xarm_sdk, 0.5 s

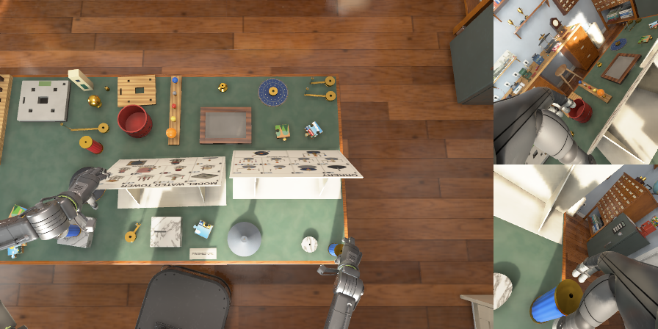R 530 -547 906, 0 0 -100, 97 -23 0, 62, tips 13 2 104, 20 77 106, 5 77 105, -8 34 56, -18 33 50. L 516 216 1158, 0 0 -100, -100 0 0, 81, tips 13 10 103, 18 -89 104, 3 -90 105, -11 -90 102, -24 -88 86. Base. Camera 510 -218 2115, 19 5 -98, 26 -97 0
right.set_servo_cartesian([530.5, -546.8, 905.8, -179.8, 0.0, 76.6])
right.set_gripper_position(658)
right.move_thumb(12.7, 1.9, 104.4)
right.move_index(19.8, 77.0, 105.5)
right.move_middle(5.2, 76.8, 105.2)
right.move_ring(-8.3, 33.9, 55.7)
right.move_little(-17.6, 32.9, 50.0)
left.set_servo_cartesian([515.9, 216.1, 1158.4, 179.9, 0.0, -90.0])
left.set_gripper_position(850)
left.move_thumb(12.6, 10.3, 103.3)
left.move_index(17.7, -89.0, 104.3)
left.move_middle(3.4, -89.5, 105.2)
left.move_ring(-10.6, -90.1, 102.1)
left.move_little(-23.7, -87.9, 85.7)
base.move(0.0, 0.0, 0.0)

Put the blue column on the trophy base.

right.set_servo_cartesian([531.0, -548.2, 893.1, -179.9, 0.1, 76.5])
right.set_gripper_position(542)
right.move_thumb(12.8, 8.2, 104.4)
right.move_index(19.7, 71.9, 105.5)
right.move_middle(5.2, 70.4, 105.3)
right.move_ring(-8.4, 33.9, 55.8)
right.move_little(-18.2, 33.0, 50.0)
left.set_servo_cartesian([516.0, 216.0, 1158.3, 179.8, 0.0, -90.0])
base.move(0.2, 0.0, 0.0)
